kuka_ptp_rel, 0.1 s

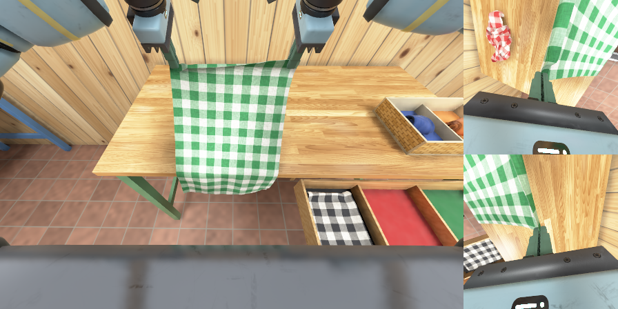R joints 136 29 -85 83 -94 93 -36, 627 -154 1059, 34 0 -94, 94 0 34, 2. L joints 129 27 -74 83 -102 99 -36, 626 150 1060, 35 0 -94, -94 0 -35, 2. Torso joints 358. Base. Head 0 55. Camera 205 0 1248, 57 0 -82, 0 -100 0

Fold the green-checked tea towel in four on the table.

R: PTP_REL {A1 0.01, A2 0.10, A3 0.02, A4 0.12, A5 0.01, A6 0.00, A7 0.03}
R: GRIP(0.2)
L: PTP_REL {A1 0.03, A2 -0.03, A3 0.00, A4 0.06, A5 0.00, A6 0.04, A7 0.08}
L: GRIP(0.0)
SET_base({forward 23.1, left 0.4, turn_left 0.01})
